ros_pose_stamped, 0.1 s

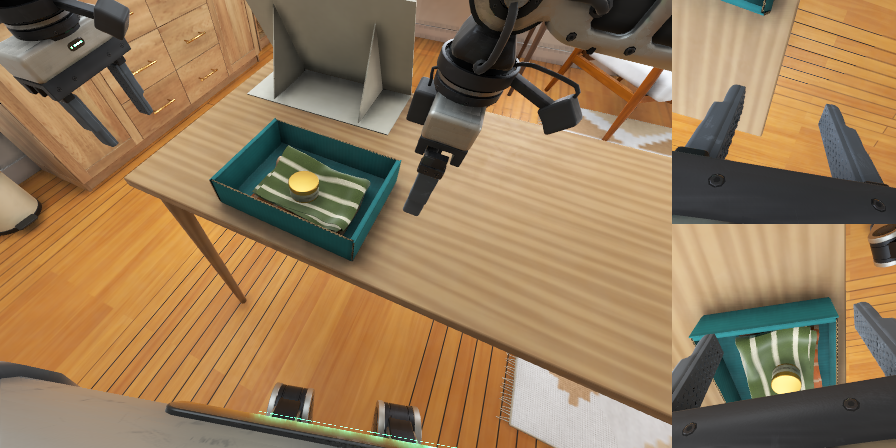R 403 -62 186, 3 8 -100, -97 25 0, 104. L 419 358 212, 8 -2 -100, -96 25 -9, 60. Base. Head 9 54. Camera 112 11 461, 58 9 -81, 15 -99 0
right_pose: {position: {x: 0.4033, y: -0.0625, z: 0.1860}, orientation: {x: -0.612, y: 0.790, z: 0.024, w: 0.035}}
right_gripper: {position: 0.1043}
left_pose: {position: {x: 0.4195, y: 0.3577, z: 0.2117}, orientation: {x: -0.612, y: 0.790, z: -0.035, w: 0.026}}
left_gripper: {position: 0.0596}
base: {forward: 0.0000, left: 0.0000, turn_left: 0.000}
head: {pan: 0.152, tilt: 0.950}

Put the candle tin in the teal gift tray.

right_pose: {position: {x: 0.3858, y: -0.1003, z: 0.1950}, orientation: {x: -0.613, y: 0.790, z: 0.017, w: 0.023}}
right_gripper: {position: 0.1063}
left_pose: {position: {x: 0.4195, y: 0.3576, z: 0.2118}, orientation: {x: -0.612, y: 0.790, z: -0.034, w: 0.026}}
base: {forward: -0.0001, left: 0.0000, turn_left: 0.000}
